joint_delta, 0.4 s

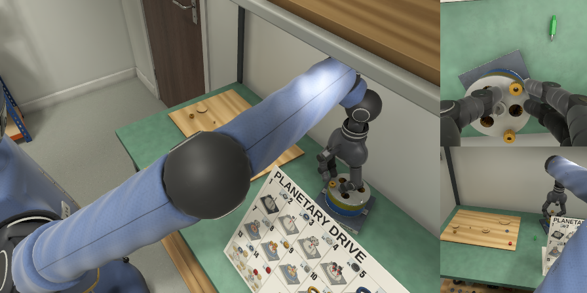R joints 142 28 -147 80 -73 47 40, 854 -392 116, 0 0 -100, 6 100 0, 28, tips 0 -26 177, 15 24 178, -15 25 178. Torso joints 340. Base. Camera 293 -747 844, 34 62 -71, 87 -49 -2

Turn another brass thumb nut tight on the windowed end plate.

R500495499502504501042499i500500500m500500500 T501 B500500500
